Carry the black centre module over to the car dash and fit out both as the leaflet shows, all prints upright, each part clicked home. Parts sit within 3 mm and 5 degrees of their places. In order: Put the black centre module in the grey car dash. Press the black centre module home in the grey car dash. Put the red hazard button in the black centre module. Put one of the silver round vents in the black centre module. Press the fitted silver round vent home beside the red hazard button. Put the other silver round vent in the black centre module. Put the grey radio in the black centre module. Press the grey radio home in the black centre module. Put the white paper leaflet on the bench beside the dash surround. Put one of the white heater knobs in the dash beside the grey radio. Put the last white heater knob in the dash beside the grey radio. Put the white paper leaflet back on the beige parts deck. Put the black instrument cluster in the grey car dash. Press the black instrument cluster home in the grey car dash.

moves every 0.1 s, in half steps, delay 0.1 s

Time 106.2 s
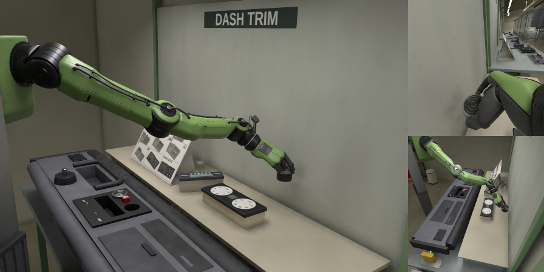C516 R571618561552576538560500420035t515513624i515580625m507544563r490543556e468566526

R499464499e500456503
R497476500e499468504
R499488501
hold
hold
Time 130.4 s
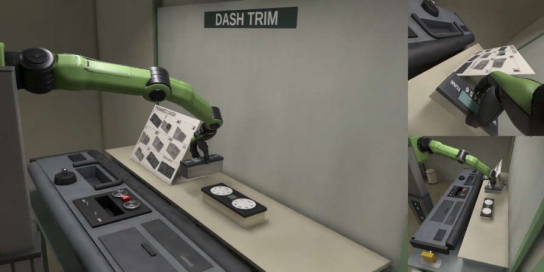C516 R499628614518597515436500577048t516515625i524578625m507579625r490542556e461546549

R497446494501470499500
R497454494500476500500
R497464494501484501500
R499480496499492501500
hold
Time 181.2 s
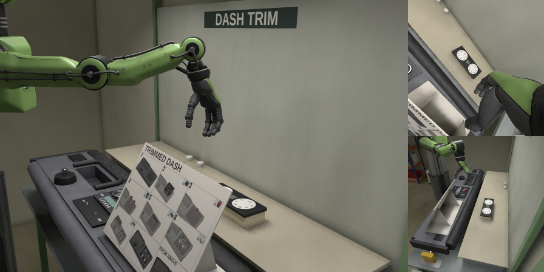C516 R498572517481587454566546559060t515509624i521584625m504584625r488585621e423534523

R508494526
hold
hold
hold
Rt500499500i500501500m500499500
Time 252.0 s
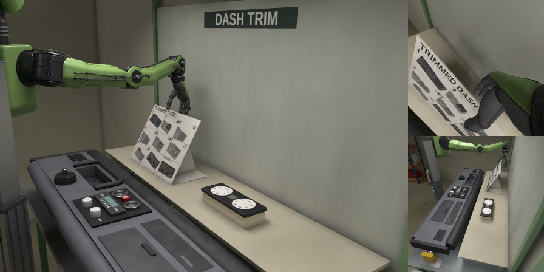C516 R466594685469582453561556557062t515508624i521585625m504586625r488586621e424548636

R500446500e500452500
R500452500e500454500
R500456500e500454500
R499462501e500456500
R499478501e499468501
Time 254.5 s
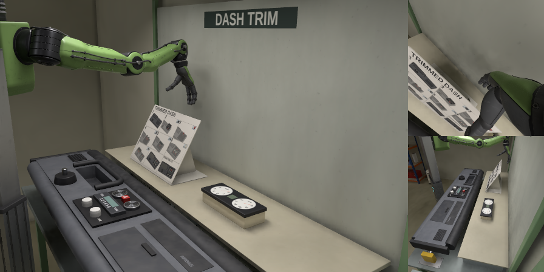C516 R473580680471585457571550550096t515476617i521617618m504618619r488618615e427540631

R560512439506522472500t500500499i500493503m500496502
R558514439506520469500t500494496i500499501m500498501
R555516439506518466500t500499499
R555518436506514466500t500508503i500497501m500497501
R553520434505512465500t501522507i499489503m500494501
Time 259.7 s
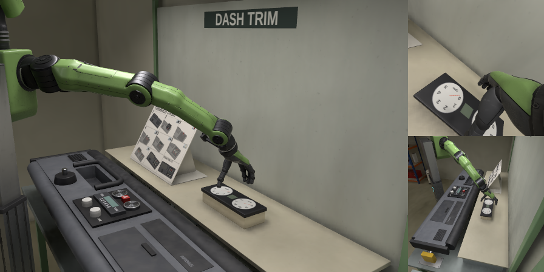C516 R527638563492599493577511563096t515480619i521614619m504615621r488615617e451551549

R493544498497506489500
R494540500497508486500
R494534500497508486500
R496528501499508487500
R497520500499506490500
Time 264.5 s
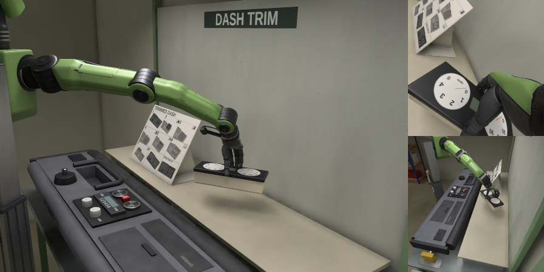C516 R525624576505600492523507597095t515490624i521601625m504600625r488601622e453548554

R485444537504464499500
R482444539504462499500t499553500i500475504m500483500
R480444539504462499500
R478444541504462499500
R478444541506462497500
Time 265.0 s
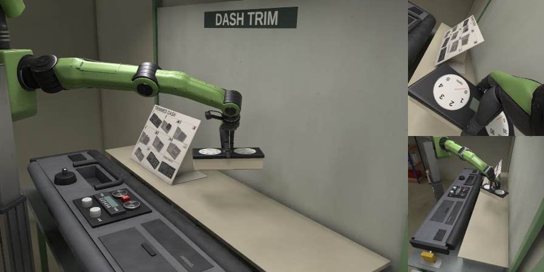C516 R521610587508600498488503599096t514490624i522602625m504600626r488601621e454543560

R475444541506462497500
R474444542506464497500
R472446543506464497500t502553500i499474503r500493501
R471446542506462497500
R468448542506462497500
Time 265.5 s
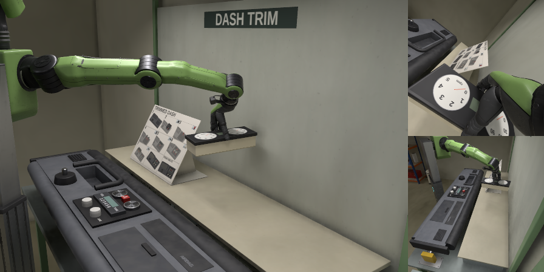C516 R515597598510599507454498589096t514490624i521601626m504600626r488601622e455538567

R467450543506462497500
R465450545507462499500
R464452543507462499500
R461456543507462499500
R458458543507462499500
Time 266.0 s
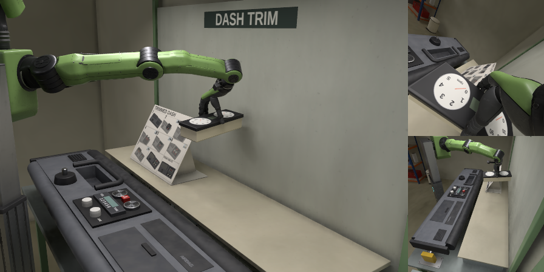C516 R506585611507598516426495567096t515490624i521601626m504600626r488601622e454531574

R457462545506464500500
R455466543506464500500
R451472542507462502500
R448476542507462502500
R444482543506462503500
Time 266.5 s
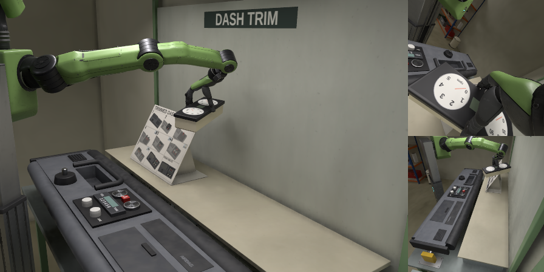C516 R494577623500597523407491537096t515490624i521601626m504600626r488601622e453525582

R440488542506462506500
R434498541507462507500
R429506541507464507500
R422520540503466509500
R415534538500468508500
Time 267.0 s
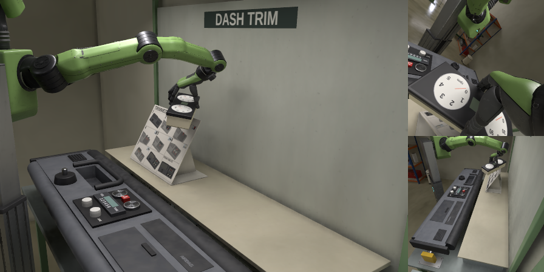C516 R478578633487596525401485506096t515490624i521601626m504600626r488601622e451520587

R412550533497474508500
R415560524494482506500
R419568517489488503500
R422572512489494500500i499476503r500493501
R426574507489498497500
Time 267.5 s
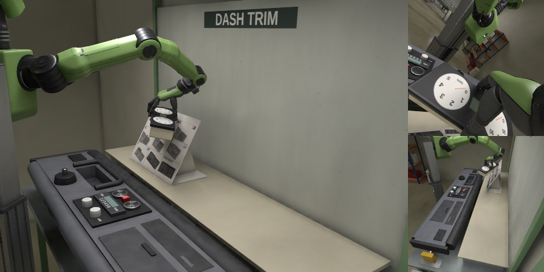C516 R453597641478597514403480488096t515490624i521601626m504600626r488600622e448517595

R432570505490500493500
R446556502492502494500
R463538499494502494500
R482518498
R493504498
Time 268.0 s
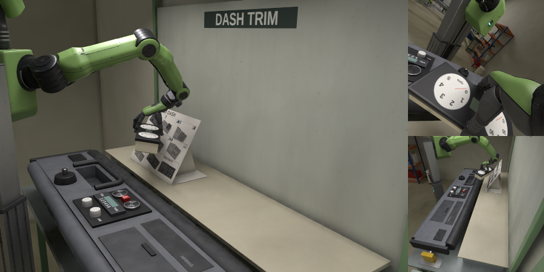C516 R441611641483598508402484489096t515490624i521601626m504600626r488600622e446518600

hold
hold
B500500501
B496500506
B487500517
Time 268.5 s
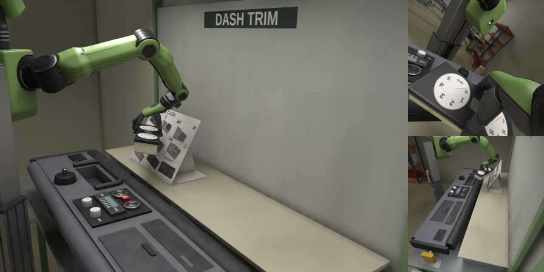C516 R441611641483598508402484490096t515490624i521601626m504600626r488600622e446518600

B477499534
B469498553
R493492498 B461497566
B454496574
Rt500554499i500477503 B448495581
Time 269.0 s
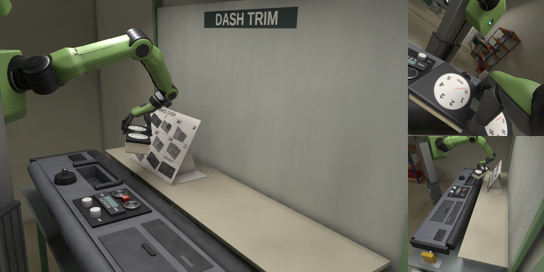C516 R424611640482598505405484475095t515490624i521601626m504600626r488600622e436518600

B444494585
B442493587
Rt499552500r500492501 B441493585
B441493581
R499498501500500500500 B443493576
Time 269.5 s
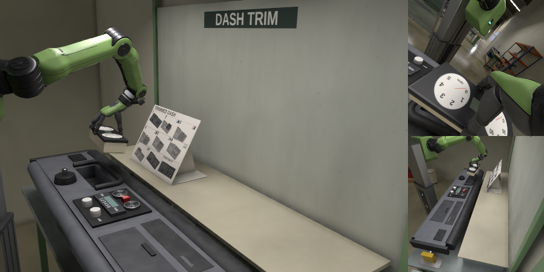C516 R393611636482598500416484448095t515491624i521602625m504601626r487601622e416518601

R500496500 B448494569
B454495559
R503498503t499553499 B460495549
B468496538
B478497524
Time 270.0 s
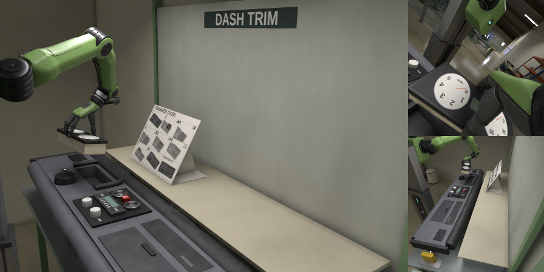C516 R373610628482598496429484431095t515491624i521602625m504601626r487601622e404518599

B488497511
R501498501
R500498503
hold
hold
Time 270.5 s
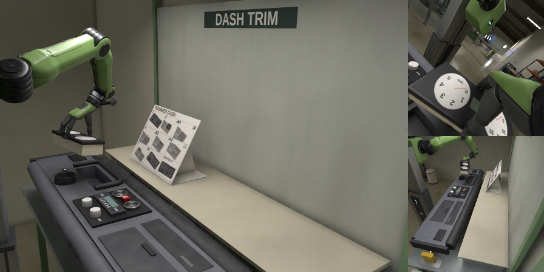C516 R372611625482598495431484429095t515491624i521602625m504601626r487601622e402518596

hold
hold
hold
hold
hold
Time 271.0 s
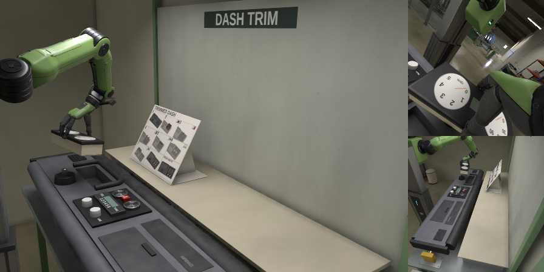C516 R371611625482598495432484429095t515491624i521602625m504601626r487601622e401518597

hold
R501504507504502496500 B500500500
R503514517509504492500
R508526528513508487500
R514534531513512485500
R525538529512516486500
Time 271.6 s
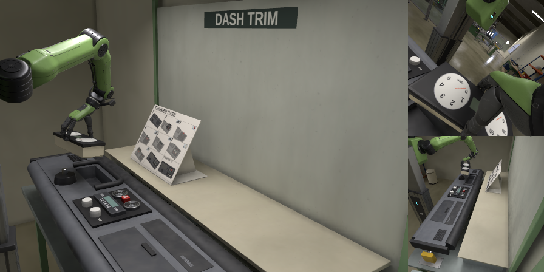C516 R372615630489599502428493431095t515491624i521602625m504601626r487601622e399519598

R532536519510518490500
R534530509507518496500
R531520503506514497500
R520512500503510497500
R508506500501506499500
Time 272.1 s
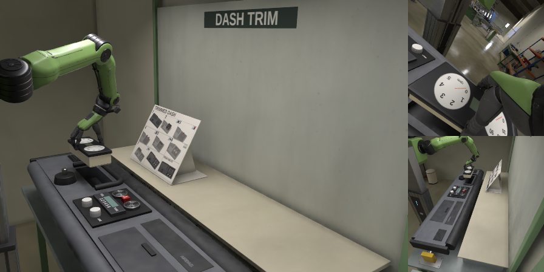C516 R380624633496599509419502441095t515491624i521602625m504601626r487601622e403523597

R503502500i500478503r501491502
hold
hold
Rt498552499m501481499r501492501
hold
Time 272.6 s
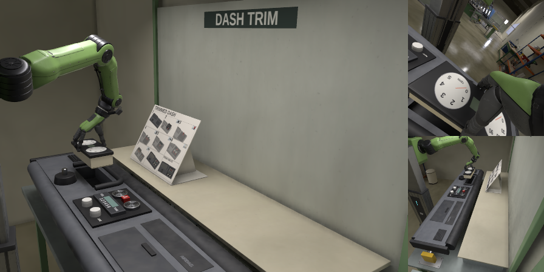C516 R382625633497599510417503444095t515491624i521602625m504601626r488601622e404524597

hold
hold
R501498499501502501500
R504498499
R503498500501500501500
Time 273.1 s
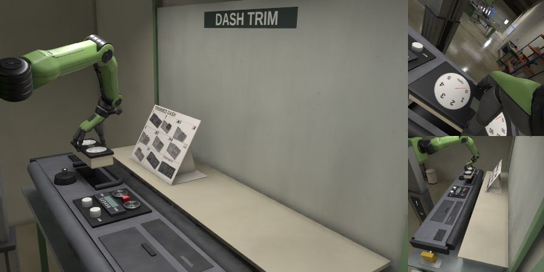C516 R382625633496599510417502444095t514491624i521602625m504601625r488602622e405524597

R500496500501500501500t500552500m500481500r500491502
hold
hold
hold
Rt501552500r500493501
hold
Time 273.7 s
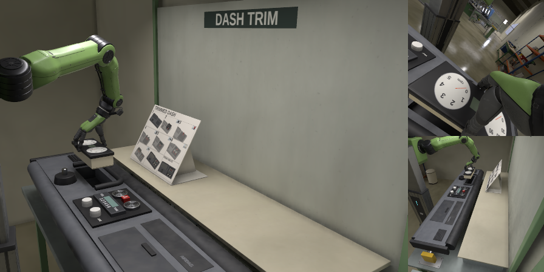C516 R383625633495599511417502444095t515491624i521602625m504601625r488602622e406524596

hold
R500502500e501510499
R500514500e501522499
R499532501e500532500
R499544501e499542501
R497548500e499546501
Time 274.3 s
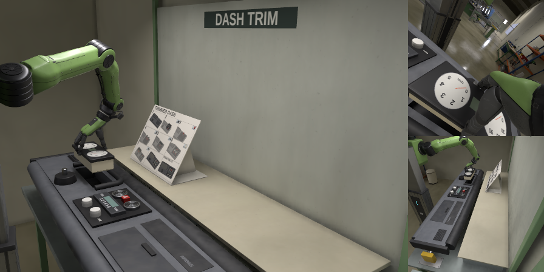C516 R383632633495599511417502444095t515491624i521602625m504601625r488602622e406531596

R497544500e500544500
R499532501e500540500
R499514501e501524499
Re500508500
hold
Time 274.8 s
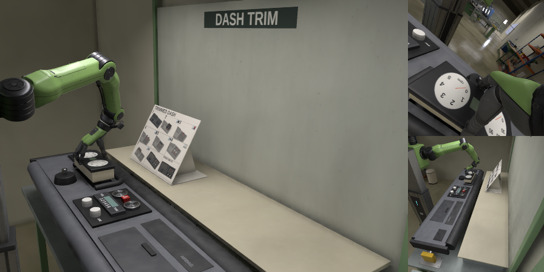C516 R383639634495599511417502444095t515491624i521602625m504601625r488602622e406539596

hold
hold
hold
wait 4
R500500500e500504500
Re500506500
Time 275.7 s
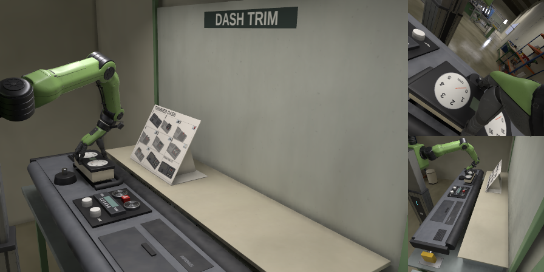C516 R383639633495599511417502444095t515491624i521602625m504601625r488602622e406539596

R497500500e500506500
R497500500e500510500
R497502500e500510500
R500502500e500510500
R500504500e500508500
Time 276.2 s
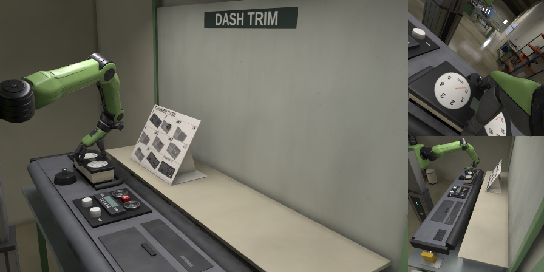C516 R383641633495599511417502444095t515491624i521602625m504601625r488602622e406540596

R499504499e500510500
R497504500e500510500
R497506500e500510500
R500506500e500512500
R500506500e500512500
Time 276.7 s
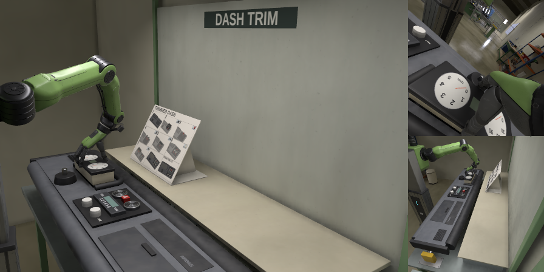C516 R383643633495599511417502444095t515491624i521602625m504601625r488602622e406542596

R499506499e500512500
R497506500e500512500
R497506500e500512500
R500508500e500514500
R500508500e500512500
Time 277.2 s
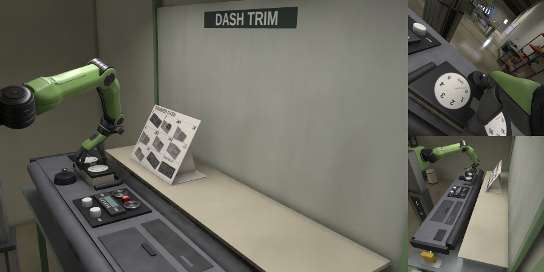C516 R383646633495599511417502444095t515491624i521602625m504601625r488602622e406545596

R499508499e500512500
R497506500e500512500
R497506500e500512500
R499504501e500512500
R500504500e500510500
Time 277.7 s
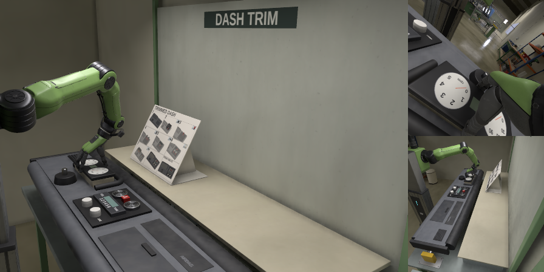C516 R383648633495599511417502444095t515491624i521602625m504601625r488602622e406547596

R499504499t501552500i499478504e500510500
R499506499e500510500
R499504499e500510500
R500502500e500508500
R497502500e500508500
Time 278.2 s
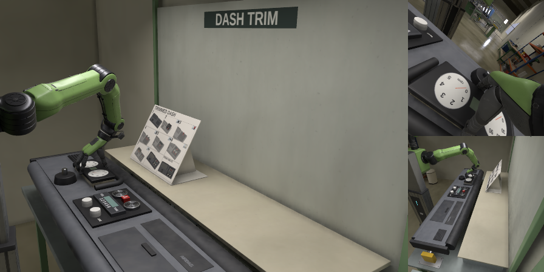C516 R383650633495599511417502444096t515492624i521603625m504602626r488602622e406550596

R497502500e500510500
R499500499e500508500
R499498499e501504499
R499498499e501504499
Re501504499
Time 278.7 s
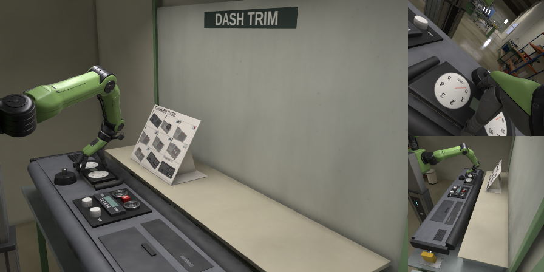C516 R383652633495599511417502444096t515492624i521603625m504602626r488602622e405551596

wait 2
R499500499t499534503i500485503m500487500r500495501
Rt500508502i500497501m500497500r500499500
Rt500499500i500501500m500501500r500501500
R499496501t500498499i500502499m500502500r500503500
Rt500497499i500503499m500504500r500504500
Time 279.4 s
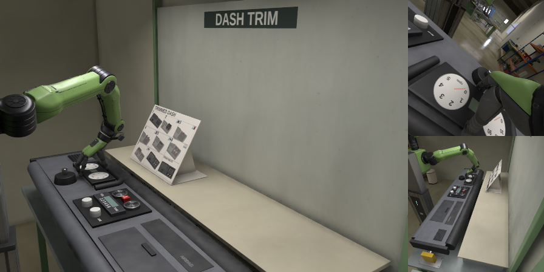C516 R383652633495599511417502444096t516492624i521603625m504602625r488602622e405551596

Rt500495498i500505498m500505499r500505499
Rm500504499
hold
Rr500501499
hold
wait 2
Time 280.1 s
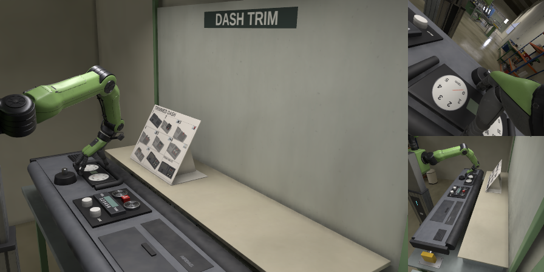C516 R383652634495599511417502444096t516486622i521605624m504608625r487608620e405551596

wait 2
R500498500499500501500
R500494500
R500488500497500503500
R500488500
R500492500499500501500
hold
